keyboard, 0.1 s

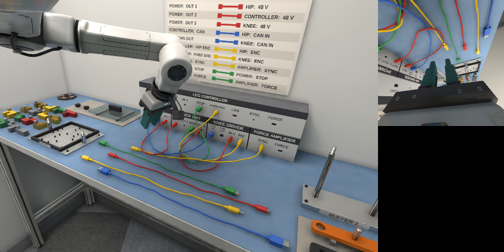R -114 286 609, -38 86 33, -65 1 -76, 23. Base. Camera 407, 2 44 90, 100 -4 0

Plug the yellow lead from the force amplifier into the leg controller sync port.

> a10 f10 w2 q3
